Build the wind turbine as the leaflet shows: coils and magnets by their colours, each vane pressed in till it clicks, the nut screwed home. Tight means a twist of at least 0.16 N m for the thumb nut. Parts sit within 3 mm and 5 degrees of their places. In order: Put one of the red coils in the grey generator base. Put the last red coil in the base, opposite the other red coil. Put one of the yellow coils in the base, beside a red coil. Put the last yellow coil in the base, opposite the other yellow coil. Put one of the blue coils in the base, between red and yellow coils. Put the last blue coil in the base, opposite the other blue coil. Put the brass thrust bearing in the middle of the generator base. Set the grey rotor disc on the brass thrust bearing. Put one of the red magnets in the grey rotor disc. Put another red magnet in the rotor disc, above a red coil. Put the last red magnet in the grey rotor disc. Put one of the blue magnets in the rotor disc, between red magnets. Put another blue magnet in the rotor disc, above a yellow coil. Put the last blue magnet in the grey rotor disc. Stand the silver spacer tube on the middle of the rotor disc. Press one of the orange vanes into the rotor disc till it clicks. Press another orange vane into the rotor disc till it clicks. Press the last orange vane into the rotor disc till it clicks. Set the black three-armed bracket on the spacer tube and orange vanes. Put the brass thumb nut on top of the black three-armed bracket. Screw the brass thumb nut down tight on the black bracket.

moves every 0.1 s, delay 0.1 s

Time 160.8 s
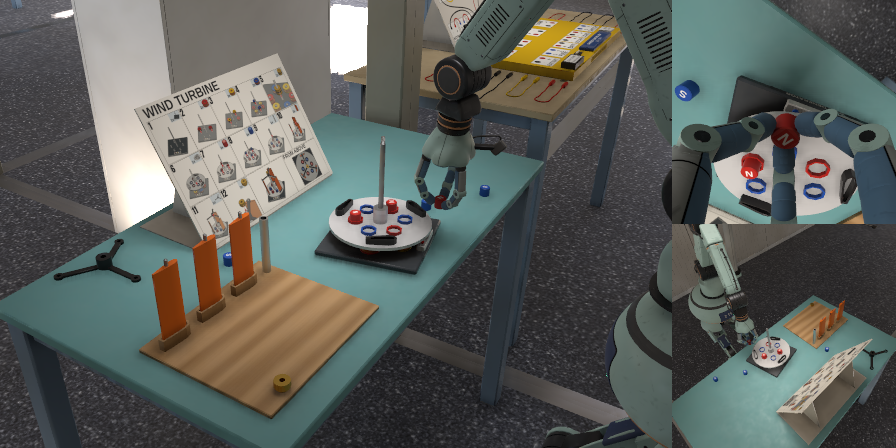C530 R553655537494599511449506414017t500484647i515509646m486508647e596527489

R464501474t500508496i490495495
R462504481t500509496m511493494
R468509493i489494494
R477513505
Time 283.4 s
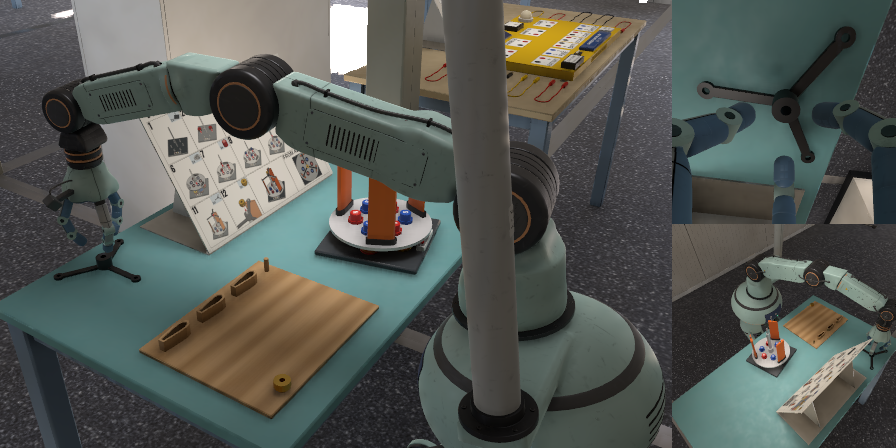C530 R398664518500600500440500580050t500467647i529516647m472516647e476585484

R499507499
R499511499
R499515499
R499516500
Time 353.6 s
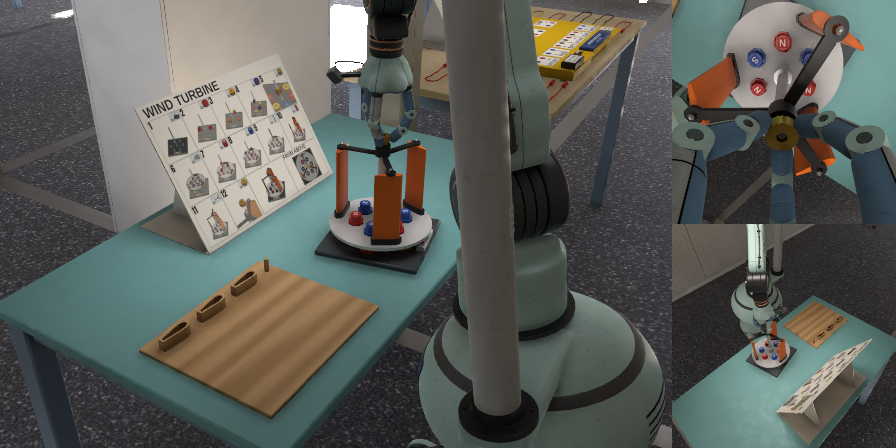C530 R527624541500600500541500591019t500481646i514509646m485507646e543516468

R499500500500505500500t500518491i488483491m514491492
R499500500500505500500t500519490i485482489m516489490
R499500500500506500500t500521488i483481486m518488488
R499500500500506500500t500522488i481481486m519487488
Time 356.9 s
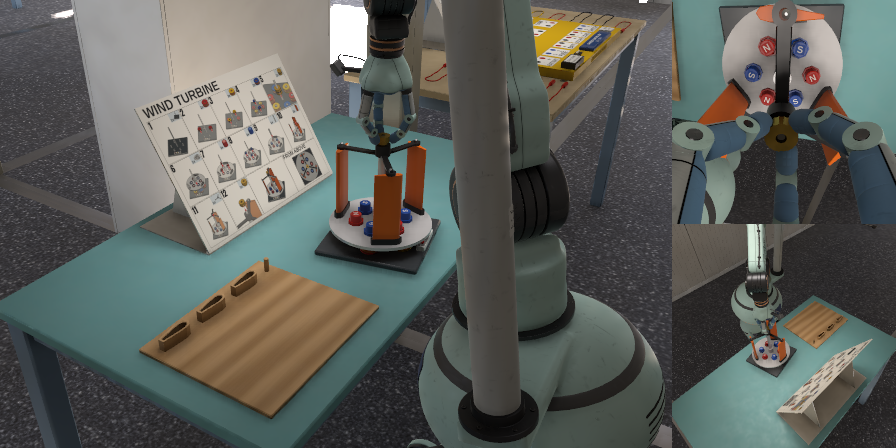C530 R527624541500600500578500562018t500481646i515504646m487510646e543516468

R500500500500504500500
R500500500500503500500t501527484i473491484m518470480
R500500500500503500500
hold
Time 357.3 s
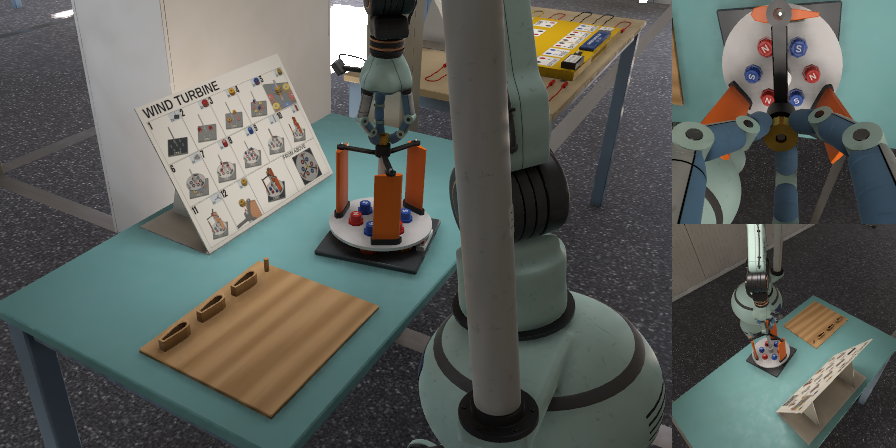C530 R527624541500600500581500559018t500481646i515504646m486510646e543516468

R500500500500499500500t501527483i473492483m518470479
hold
hold
hold
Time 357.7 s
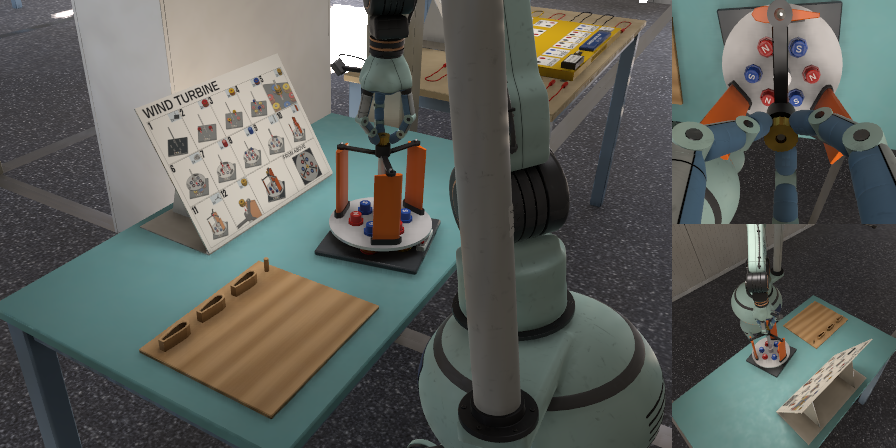C530 R527624541500600500580500560019t500481646i515505646m486511646e543516468

hold
Rt501516492i484495492m514483489
Rt500502499i498499499m501498499
Rt500498500i501501500m498501500
Rt500496500i503502500m496501500
Rt500491500i510507500m490503500
Rt500481500i519514499m481508500
Rt500487500i514511500m485507500
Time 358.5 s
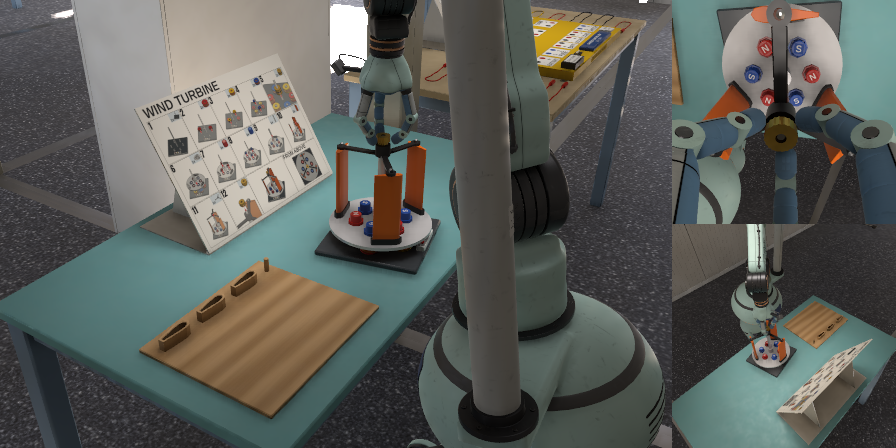C530 R527624541500600500581500559034t500473646i522509646m479513646e543516468

Rm491504500
Rt500499500i502502500
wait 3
R500497500t500488500i510506500m490506500
R500493500t500477500i520512500m480512500
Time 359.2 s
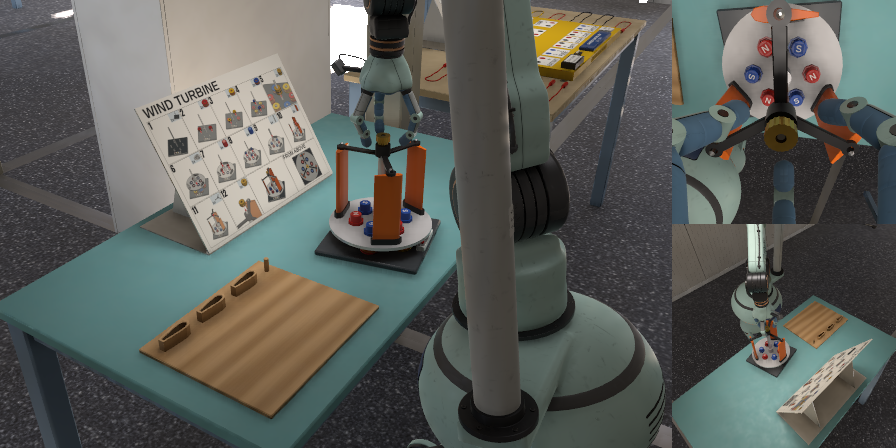C530 R527624541500600500581500559059t500462646i533518646m467519646e543516468

R500486500t500468500i528517500m471517500
R500479499t500468500i526516501m474515501
R499472497t500478500i520512500m480511500
R497469493t500491500i510506499m490506499
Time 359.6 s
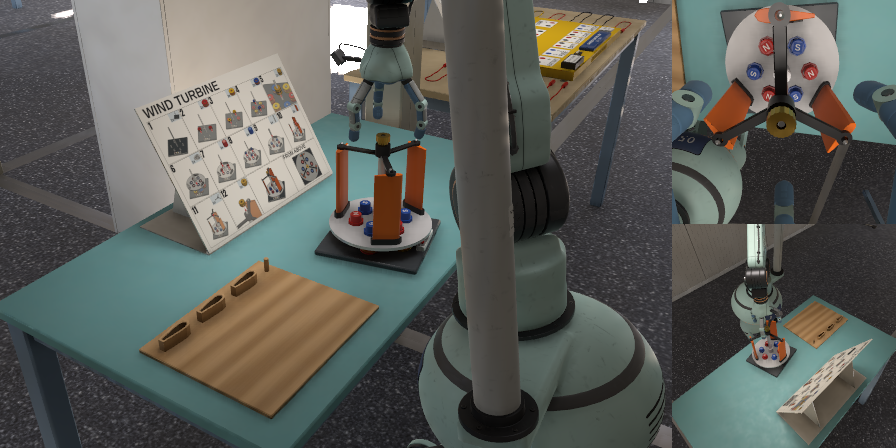C530 R526618541500600500581500559126t500428647i561535648m439535648e544515465

R492475483t500498500
R487483473
R484490468
R483494467
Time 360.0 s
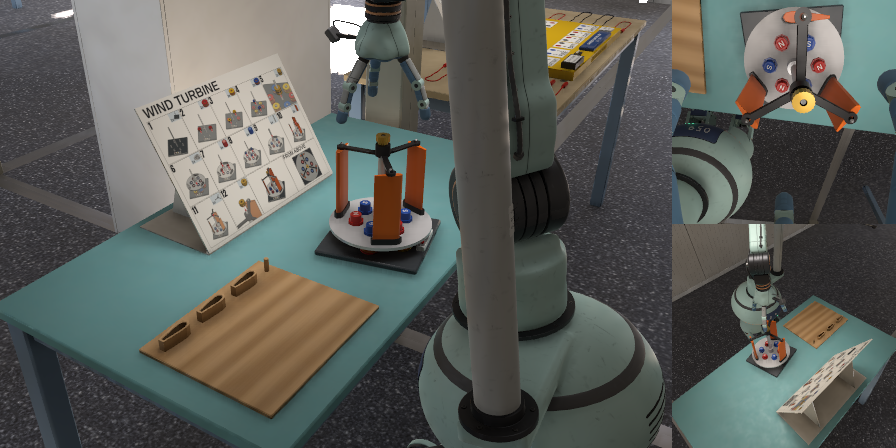C530 R523607534500600501581500559142t500418647i571541647m429541647e547514455

R482495467
R482494467
R482494467
R482495467
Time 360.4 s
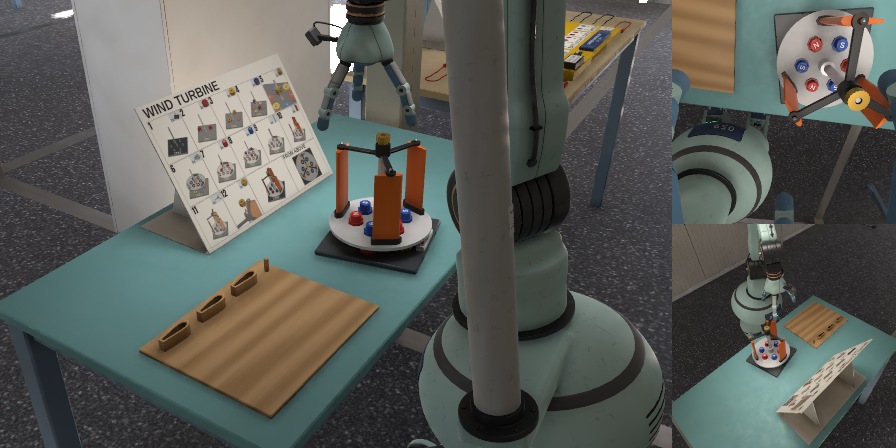C530 R516604519500600501581499559142t500418647i571541647m429541647e552513445

R483495467
R483495467
R482495467
R483495468
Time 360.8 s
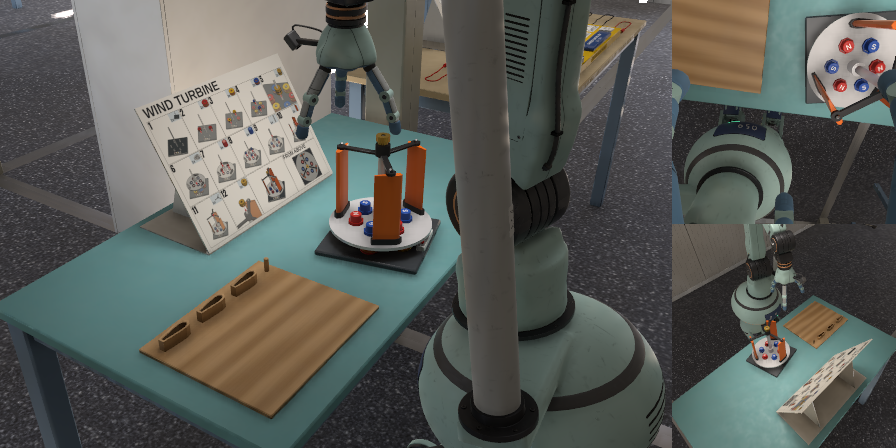C530 R508602504500600501581499559142t500418647i571541647m429541647e560513440

R486496473
R489497479
R492498486
R495498492
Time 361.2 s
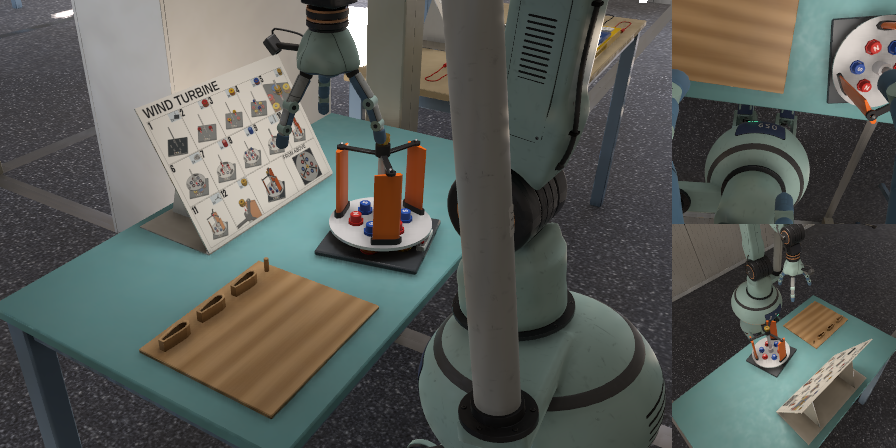C530 R502600492500600501581499559142t500418647i571541647m429541647e567513440

R498499496
hold
hold
hold
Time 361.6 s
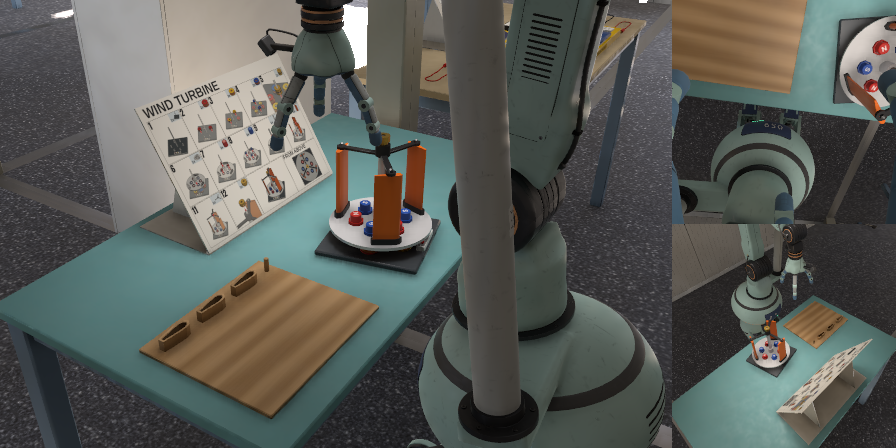C530 R500600490500600500581500559142t500418647i571541647m429541647e568513440

hold
hold
hold
hold
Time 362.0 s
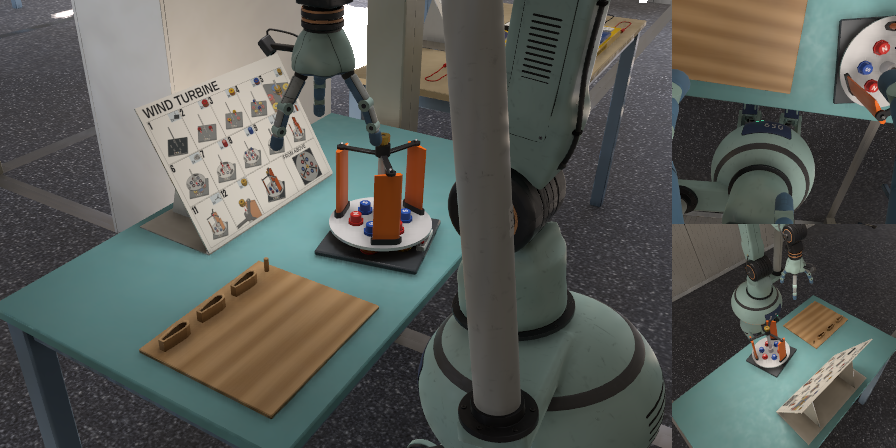C530 R500600490500600500581500559142t500418647i571541647m429541647e568513440

hold
hold
hold
hold
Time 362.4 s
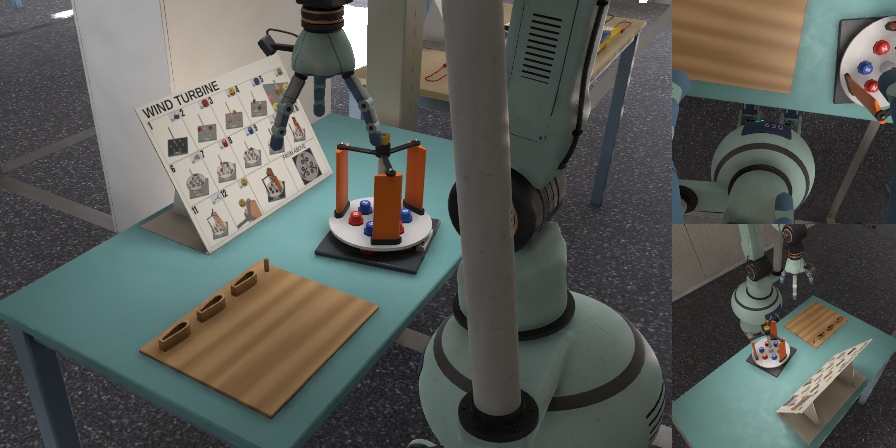C530 R500600490500600500581500559142t500418647i571541647m429541647e568513440

done
